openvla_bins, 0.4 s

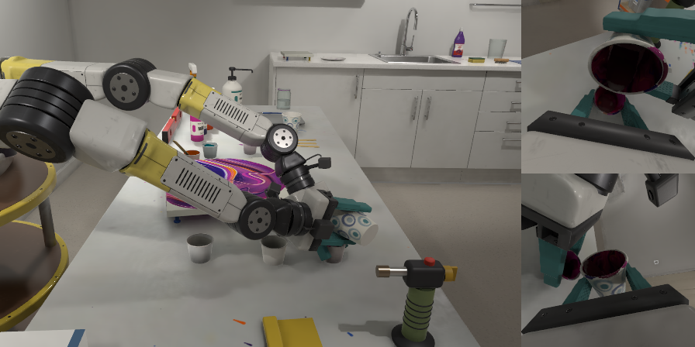R 197 103 906, 83 12 54, 32 -90 -30, 65. L 157 164 959, 45 89 -13, -69 25 -68, 53. Camera 522, 2 -93 -36

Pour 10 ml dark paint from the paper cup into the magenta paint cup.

128 127 128 128 128 128 146 128 128 128 128 128 128 118
